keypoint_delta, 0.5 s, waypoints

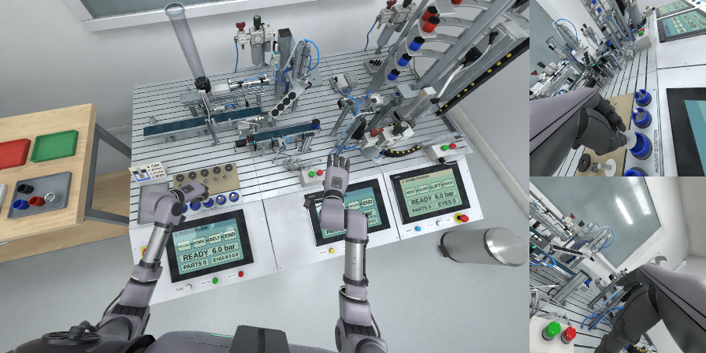R 256 675 281, 27 80 53, 11 -57 81, 96, tips 15 -12 123, 26 105 124, 5 106 125, -16 106 122, -40 102 103. L -270 794 210, 2 100 2, -67 3 -74, 3, tips 14 -37 125, 21 -54 126, 5 -54 125, -12 -41 60, -27 -38 55. Base. Camera 886, 0 93 36, 100 0 0

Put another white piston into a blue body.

R500500500500500500500500500 L500502496503501502497501495t501495499i500504498m500501499r500500500l500500500 B500500500
